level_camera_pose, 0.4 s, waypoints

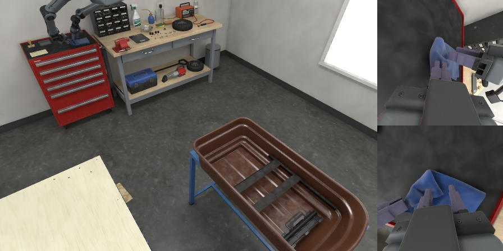R -1183 1033 2492, -35 92 17, 44 0 90, 41. L -1218 1030 2400, 14 54 83, 65 -68 34, 4. Base. Camera 2049, 0 68 74, 100 0 0
R204758873465592517544500590041 L196757850514554583565432534004 B500500500

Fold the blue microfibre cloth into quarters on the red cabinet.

R202764871 L195757850514554583565432534000
